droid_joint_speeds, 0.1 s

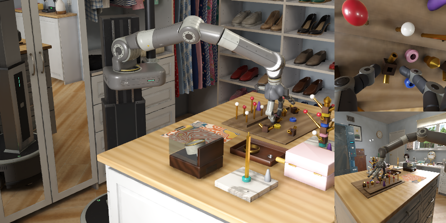R joints -39 67 30 56 -38 69 -83, 472 623 47, -11 17 -98, -56 81 20, 39, tips 0 -32 176, 30 125 157, 0 30 178, -30 125 156. Torso joints 850. Base. Camera 2292 -471 823, -90 27 -34, 30 95 -2

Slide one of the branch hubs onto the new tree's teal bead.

[-0.01, 0.07, -0.01, -0.05, 0.00, -0.03, 0.00, 0.75, 0.000, 0.000, 0.000, 0.000, 0.000, 0.000, 0.000, 0.000, 0.000, 0.000, 0.000, 0.000, 0.000, 0.000, 0.000, 0.00]
